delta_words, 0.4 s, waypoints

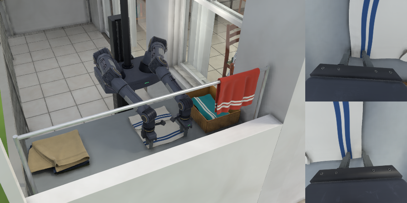R -25 1325 1325, 0 100 -1, 43 -1 -90, 36. L 185 1323 1427, 0 100 0, -44 0 90, 36. Base. Camera 2143, 0 60 80, 100 0 0

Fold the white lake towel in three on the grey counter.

R down 5 close 6 L right 1 down 3 tipaway 0 close 6 B500500500
